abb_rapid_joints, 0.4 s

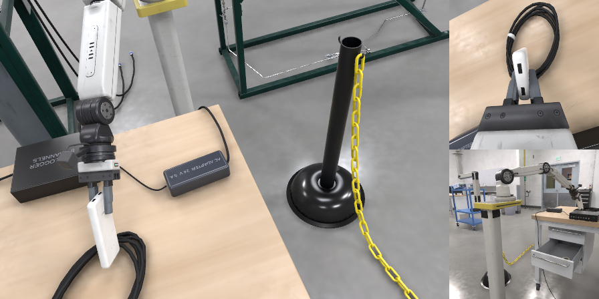R joints 21 73 45 17 11 163, 838 -265 477, 75 -22 -63, -31 -95 -3, 15. Camera 1305 -96 1084, -64 13 -75, 30 95 -10
MoveAbsJ [20.8,72.7,45.4,16.8,11.2,163.1], vmax, fine, tool0;
g_MoveTo 15.5;

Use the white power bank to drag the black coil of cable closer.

MoveAbsJ [21.7,67.2,53.3,13.5,16.4,166.6], vmax, fine, tool0;
g_MoveTo 7.8;
